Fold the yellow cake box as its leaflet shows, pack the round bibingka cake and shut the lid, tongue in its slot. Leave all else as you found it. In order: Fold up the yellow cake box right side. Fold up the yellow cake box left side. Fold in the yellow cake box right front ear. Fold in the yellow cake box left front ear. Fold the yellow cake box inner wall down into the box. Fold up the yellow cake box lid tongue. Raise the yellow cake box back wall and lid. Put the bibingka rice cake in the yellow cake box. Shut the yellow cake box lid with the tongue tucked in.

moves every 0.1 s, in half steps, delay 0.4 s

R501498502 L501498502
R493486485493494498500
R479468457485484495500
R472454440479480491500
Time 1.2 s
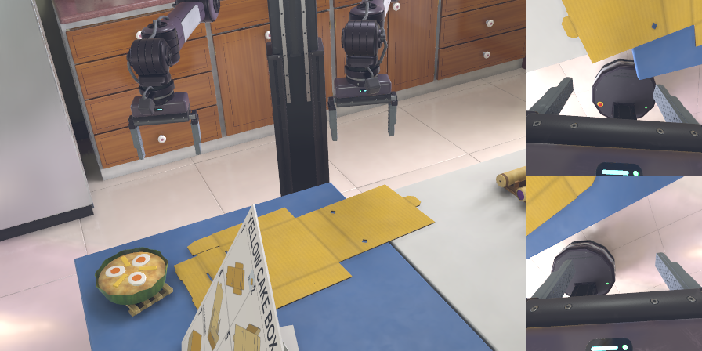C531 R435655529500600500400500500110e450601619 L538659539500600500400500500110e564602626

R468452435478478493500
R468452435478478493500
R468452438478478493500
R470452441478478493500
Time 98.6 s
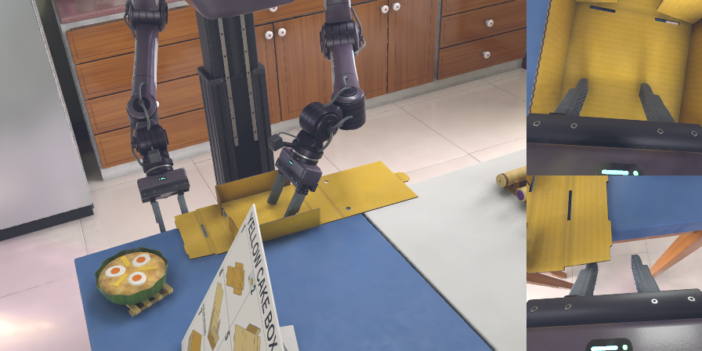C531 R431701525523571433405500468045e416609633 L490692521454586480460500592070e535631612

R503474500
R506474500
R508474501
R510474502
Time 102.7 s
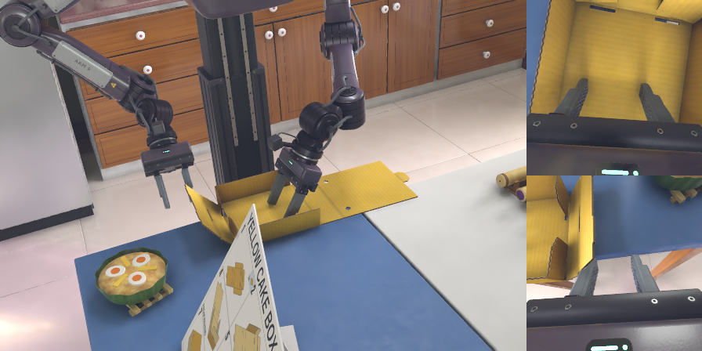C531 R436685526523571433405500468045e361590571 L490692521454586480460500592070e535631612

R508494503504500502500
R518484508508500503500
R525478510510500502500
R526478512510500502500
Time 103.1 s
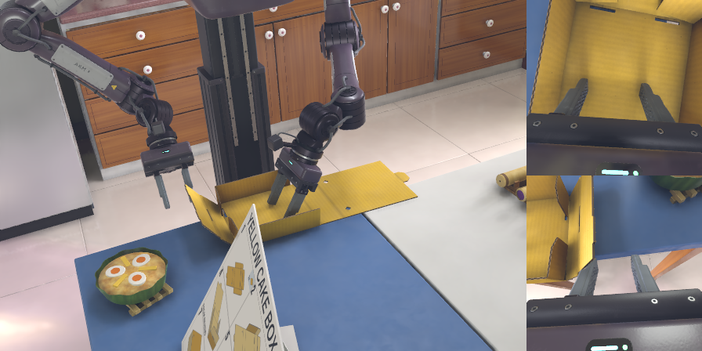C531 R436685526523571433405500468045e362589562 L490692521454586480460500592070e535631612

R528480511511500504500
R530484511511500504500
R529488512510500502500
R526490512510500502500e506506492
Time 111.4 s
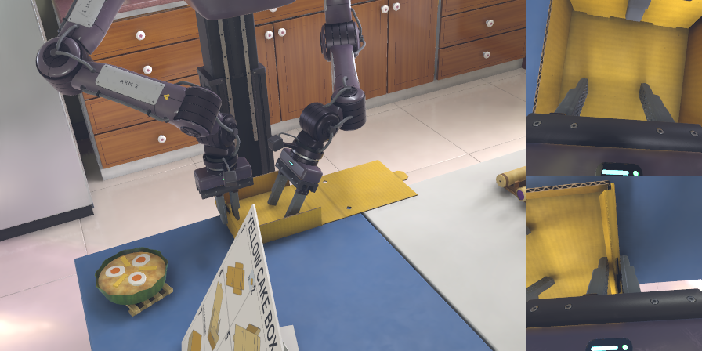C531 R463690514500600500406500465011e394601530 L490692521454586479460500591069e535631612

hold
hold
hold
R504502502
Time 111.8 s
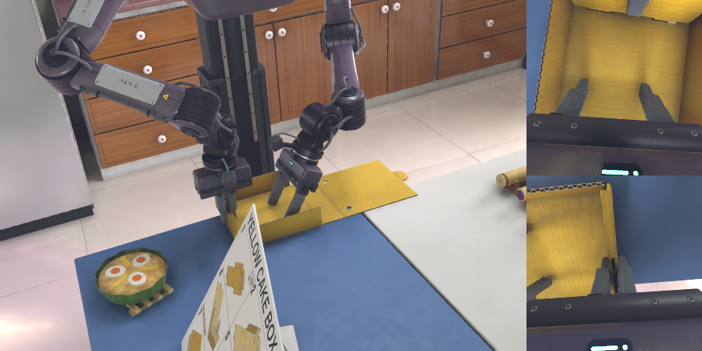C531 R463690514500600500406500465008e394601530 L490692521454586479460500591069e535631612

hold
R504506502
hold
R504510502
R505512503
R504514502
hold
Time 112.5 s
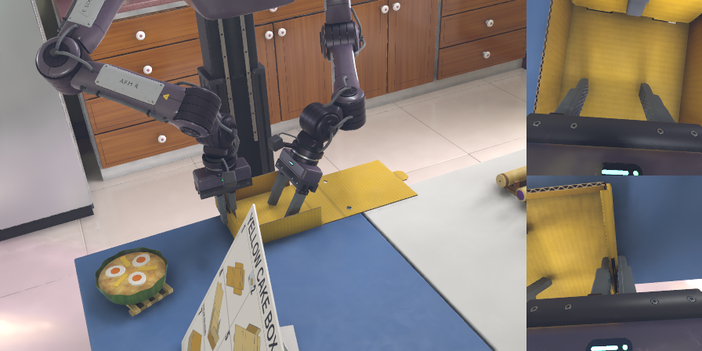C531 R463690514500600500406500465008e394601530 L490692521454586479460500591069e535631612

R504516502
hold
hold
hold
R504518502
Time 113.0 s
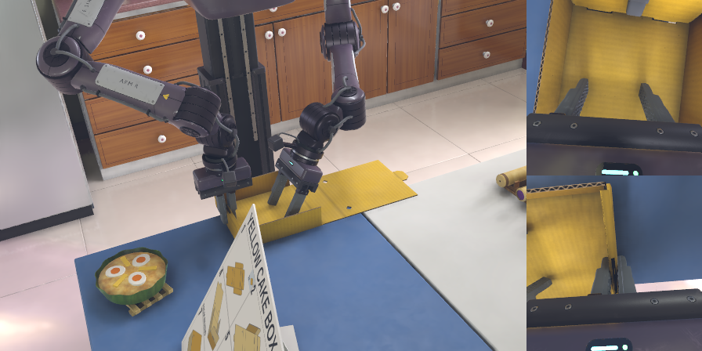C531 R463690514500600500406500465008e394601530 L490692521454586479460500591069e535631612

R504520502
R504522502
R504524502
R504526502
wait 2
R503524503
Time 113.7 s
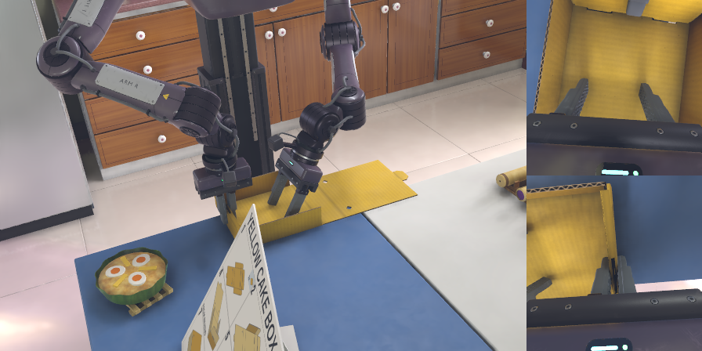C531 R463690514500600500407500464008e394601530 L490692521454586479460500591069e535631612

hold
R503522503502500499505
R503518503
R503514503
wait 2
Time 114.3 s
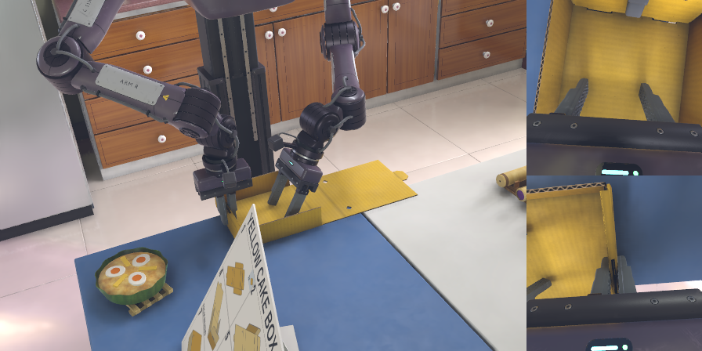C531 R463690514500600500407500465008e394601530 L490692521454586479459500591069e535631612

R504512505
R504512505500500500505
hold
hold
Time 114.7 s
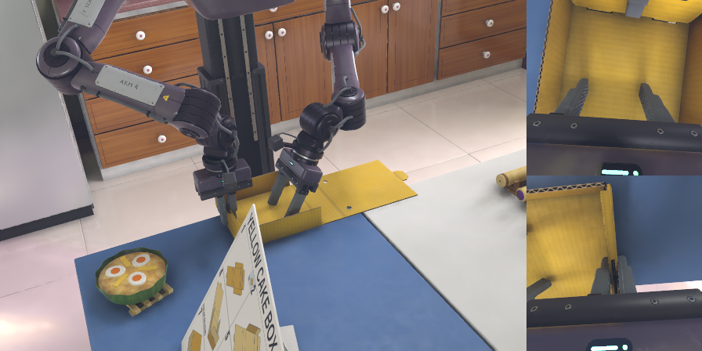C531 R463690514500600500407500465009e394601530 L490692521454586479459500591069e535631612

R504510505502500499514
R504508505
R498500501500500500488
hold
hold
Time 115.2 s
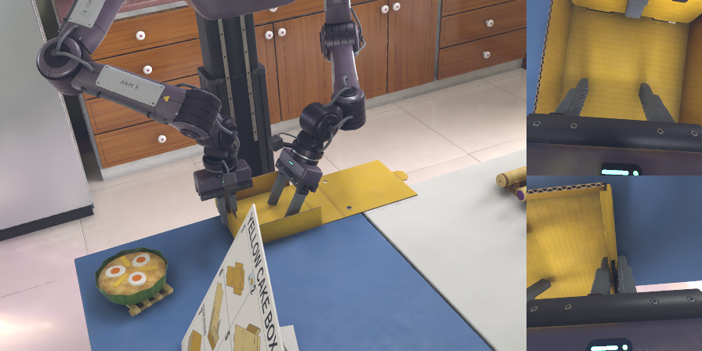C531 R463691514500600500406500465016e394602530 L490692521454586479459500591069e535631612

hold
hold
hold
R501500502499500498497
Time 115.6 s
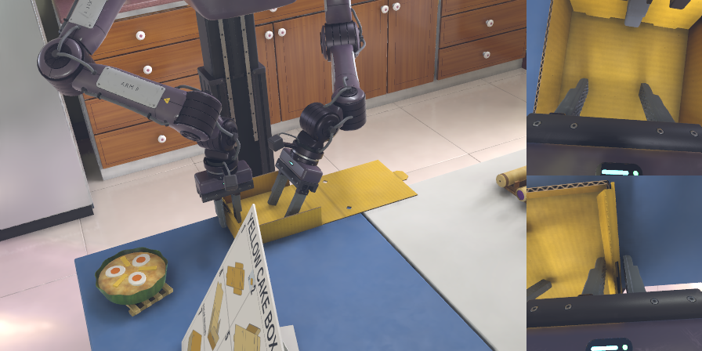C531 R464691514500600501407501464023e394602530 L490692521454586479459500591069e535631612

hold
R503500503500500500500
hold
hold
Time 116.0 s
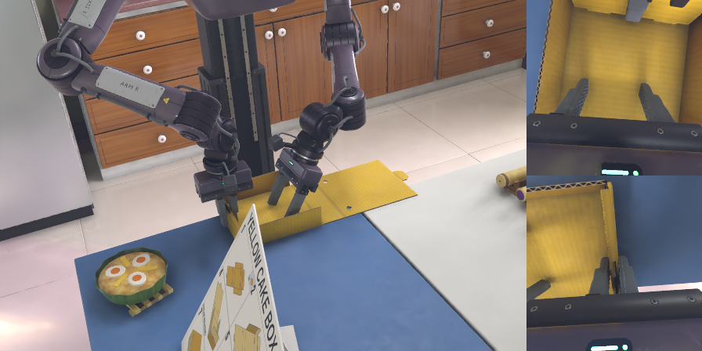C531 R463692514500600501406500465010e394602530 L490692521454586479460500591069e535631612

R505498503500500500507
R508496503
hold
hold
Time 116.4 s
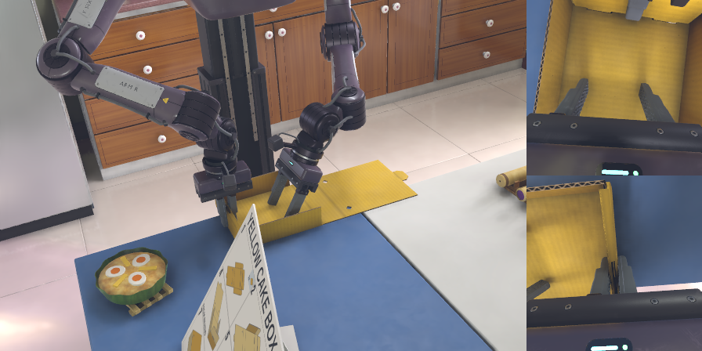C531 R463692514500600500406500465009e394602531 L490692521454586479460500591069e535631612

hold
R501498502500500500497
hold
R501498502500500500508
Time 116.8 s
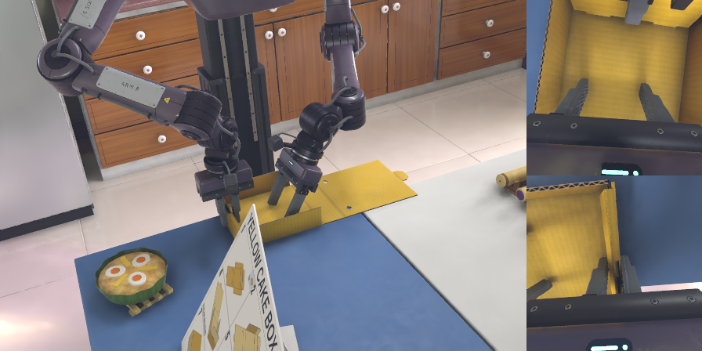C531 R464691514500600500406500465017e394602530 L490692521454586479460500591069e535631612

R503498503500500500515
hold
hold
R500500500500500500486
hold
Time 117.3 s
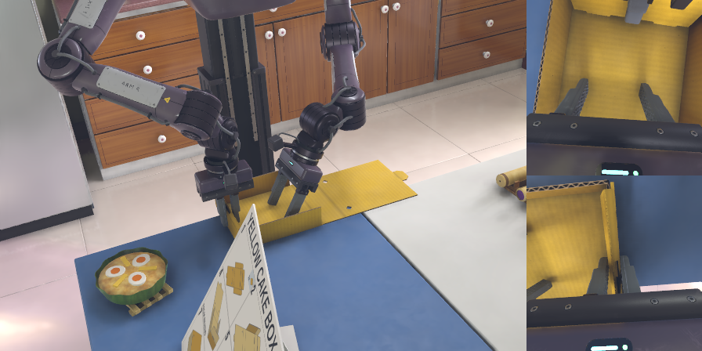C531 R464691514500600500406500465015e394602530 L490692521454586479460500591069e535631612

hold
hold
R501498502500500500497
R500498506495500497500
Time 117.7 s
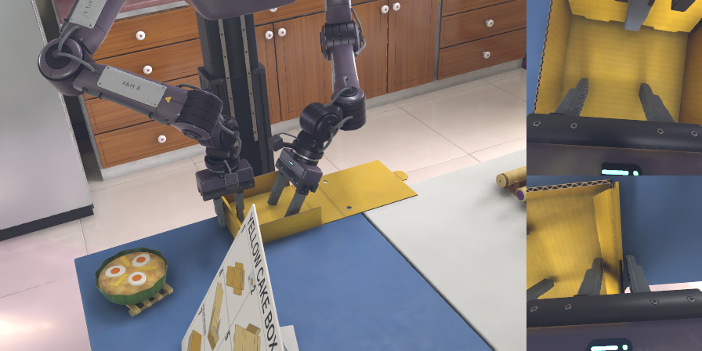C531 R464691514500600500406500465031e394602530 L490692521454586479460500591069e535631612

R499500511485500495500
R497500518478500493500
R496498522477500491500
R497498524478498490500
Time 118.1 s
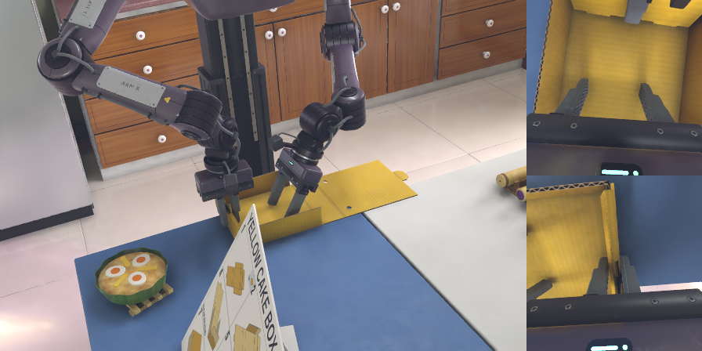C531 R464691514500600500406500465015e394602530 L490692521454586479460500591069e535631612

R497500521478498490504
R497500524478498490500
R497498524478500490500
R497496524478500490500
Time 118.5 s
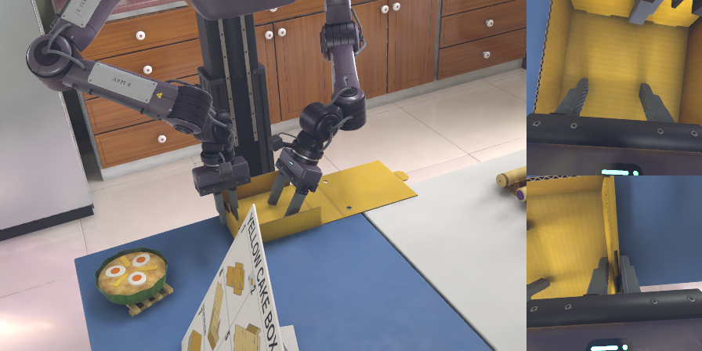C531 R463691516505599485406500465015e387600535 L490692521454586480460500592069e535631612

R494496521477500491494
R494498521477498491496
R494496521477498491500
R492496518482500494490e512508492
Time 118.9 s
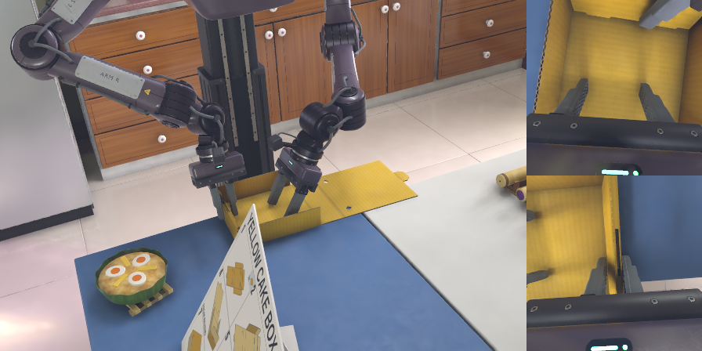C531 R462691519513594469406501465020e378596539 L490692521454586480461500592069e535631612

R495498512490500498500
R497498505
R496500501
hold
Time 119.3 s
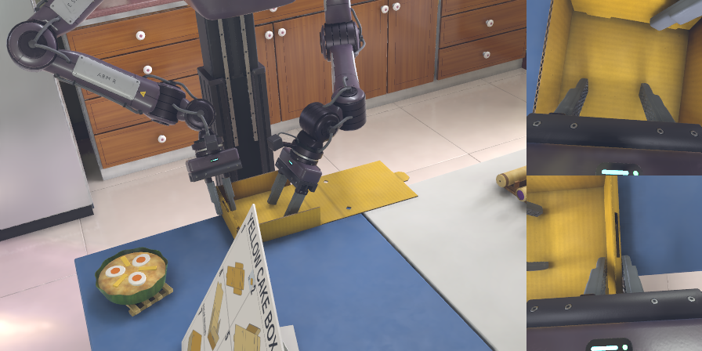C531 R461690523519586453407501464016e376594540 L490692521454586480461500592070e535631612

hold
hold
hold
hold
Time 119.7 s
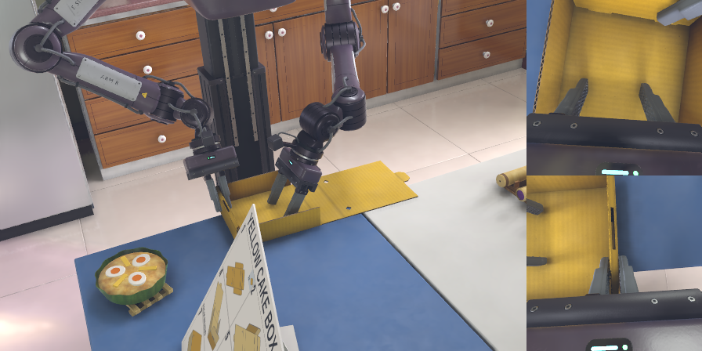C531 R460690524520584449406500465011e377594539 L490692521454586480461500592070e534631612

hold
R499500498
hold
hold
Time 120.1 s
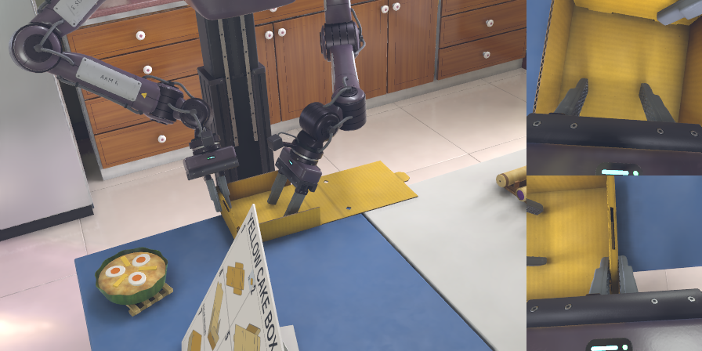C531 R460690524520584449406500465011e377594539 L490692521454586480461500592070e534631612

L500502503
L500492503
L500490503e524496495
Le551490482
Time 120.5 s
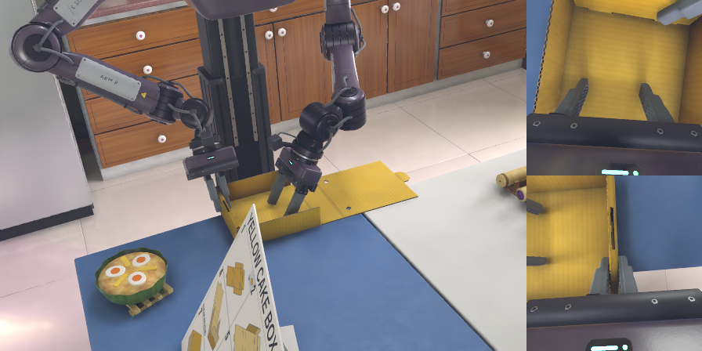C531 R460690524520584449407500464011e377594539 L490692521454586480461500592070e534631612

L504496502e561488476
Le560486475
Le557482472
Le556478470
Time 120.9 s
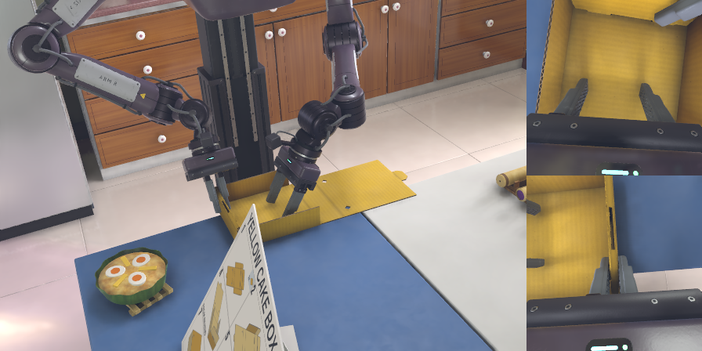C531 R459690523520584449406500465011e377594539 L489691521455587480460500592070e536631611

Le553476467
Le551474467
Le547470465
L498496501500500500460e535472464
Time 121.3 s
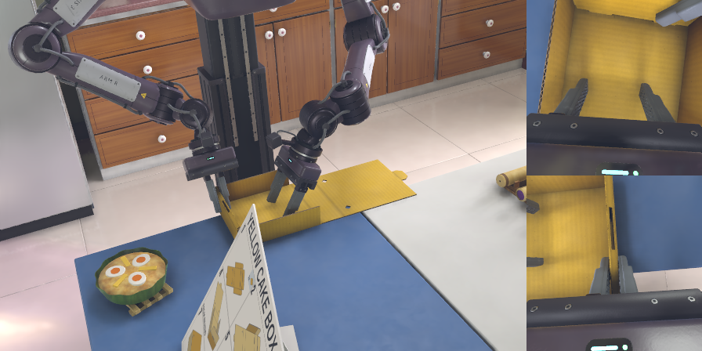C531 R460690523519584449407500465011e377594539 L489691521455587480460500592070e549628606

L493488495502502496460
L487480488502504493460
L483474486503506492500
L484474485503506492460
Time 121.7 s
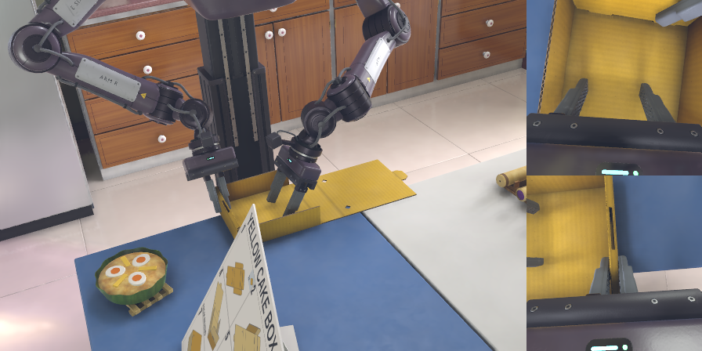C531 R460690523519584449407500465011e377594539 L489691521455587480460500592070e561622599

L484476485503504492460
L481476484502504490462e476482454
L473470475504502486500
L466468466507500483500
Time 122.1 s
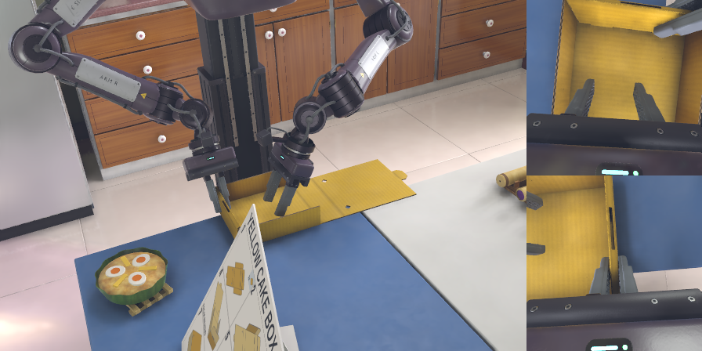C531 R459690523519584449407500465011e377594539 L486687518459590483463500593046e560619592

L460468463507500481500
L460472466506500482500
L464484473504500489500
L469498482
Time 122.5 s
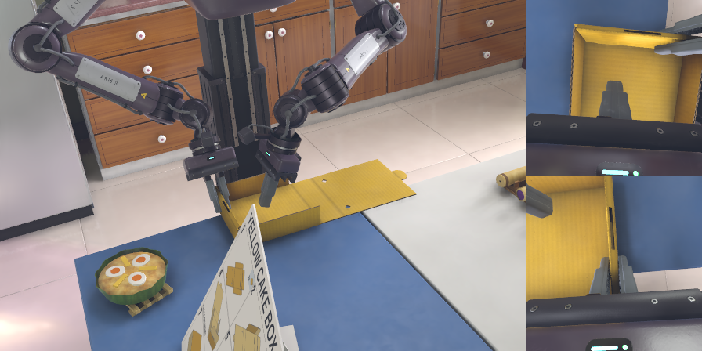C531 R460690523519584449407500465011e377594539 L481681513466593487465500594000e554616582

L470504484
L473504487
L485504492
L497508500
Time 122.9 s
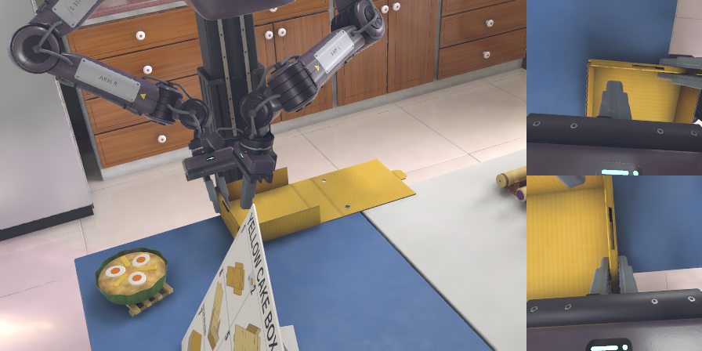C531 R459690523520584449407500465011e377594539 L473677506476597491465500594000e540609569

L503508503
L503508503
hold
hold
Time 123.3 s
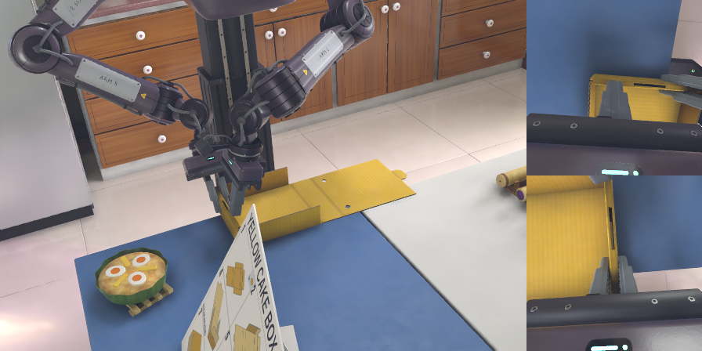C531 R459690523520584449407500465011e377594539 L468678503476597491465500594000e534606566

hold
hold
hold
L501498504
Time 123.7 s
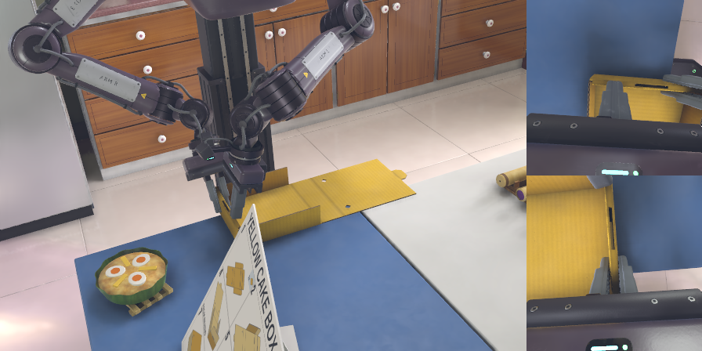C531 R460690523519584449407500465011e377594539 L468680503476597491465500594000e534606566

L502498506
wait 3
L500500500
L499502498
L499504498
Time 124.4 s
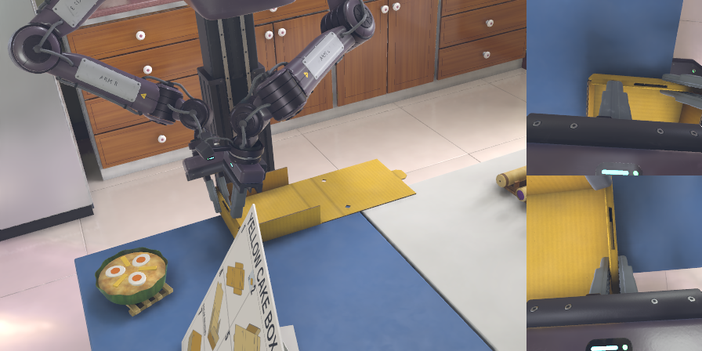C531 R460690523519584449407500465011e377594539 L468680503476597491465500594000e534607567

L498506501
L500508503
L500510503
hold
hold
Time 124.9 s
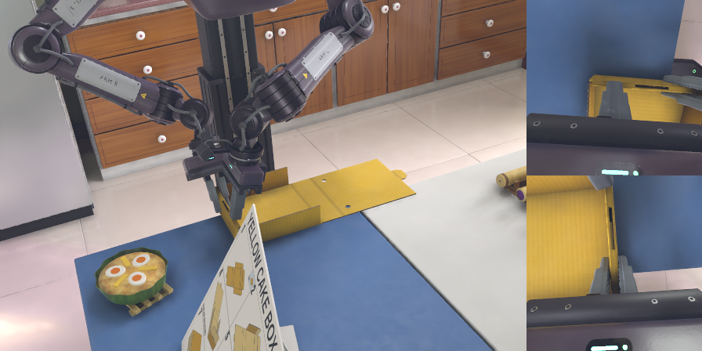C531 R460690523520584449407500465011e377594539 L468681503476597491465500594000e534606566

R500498503500500500495
R500498503500500500495 L501510504
R500498503500500500495
hold
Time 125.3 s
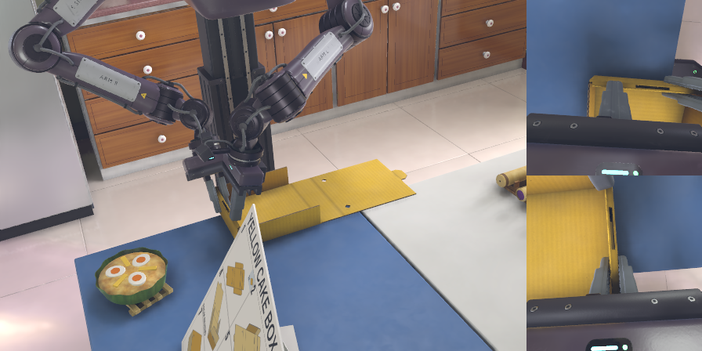C531 R459690523519584449406500465011e377594539 L468681503476597490465501594000e533606566

hold
hold
hold
hold
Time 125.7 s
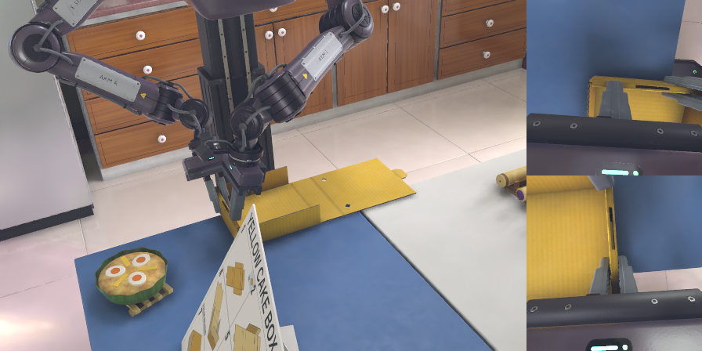C531 R459690523520584449406500465009e377594539 L468681503476597490465500594000e533606566

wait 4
R501498504500500500504
hold
hold
hold
R501498504500500500504
R498498501500500500497
hold
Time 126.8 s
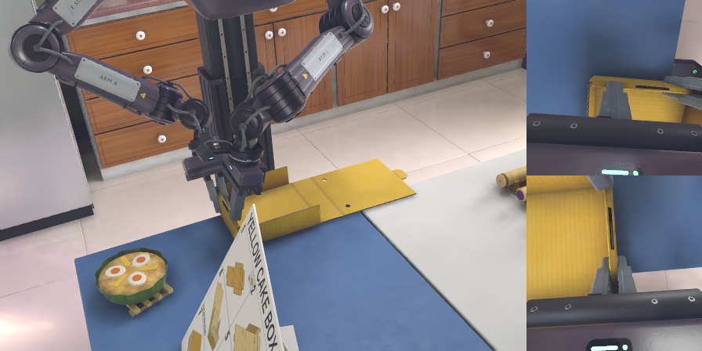C531 R459690523520584449406501465008e377594539 L468681503476597490465501594000e533606566

R500500500498500501496
R500500500498500501506
hold
hold
